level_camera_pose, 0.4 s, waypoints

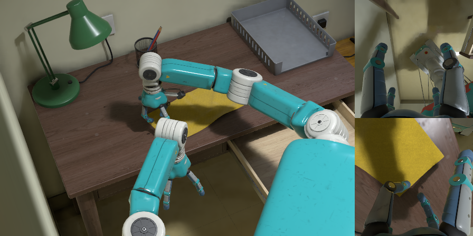R -145 1377 1340, 1 100 0, -82 1 -58, 25, tips 0 -19 123, 96 0 108, 0 19 123, -96 0 109. L -76 1292 991, 0 100 0, 37 0 93, 126, tips 0 73 123, 73 0 123, 0 -73 123, -73 0 123. Camera 2197, -4 72 69, 100 6 0
R464844585501600500418501442025t500500500i500500500m500500500r500500500 L481823498500600500537500593126t500500500i500500500m500500500r500500500

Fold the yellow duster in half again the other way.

R465856584501600500420501440024i499500500
